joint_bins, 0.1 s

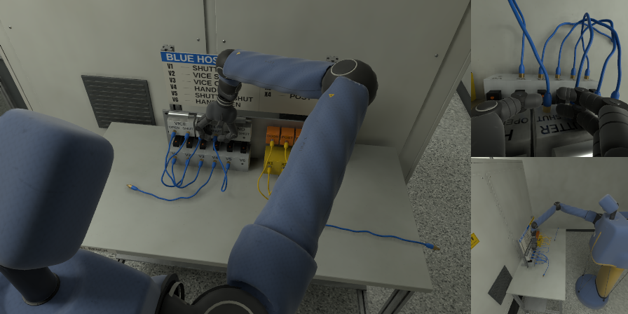R joints 105 23 -116 83 -58 22 62, 894 -48 157, 0 24 -97, -2 97 24, 22, tips 0 -23 159, 15 22 160, -15 22 160. Torso joints 766. Base. Camera -105 -270 1073, 70 10 -71, 14 -99 0

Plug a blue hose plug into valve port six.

131 131 127 132 126 130 123 37 128 128 128 128 128 128 128 128 128 128 128 128 128
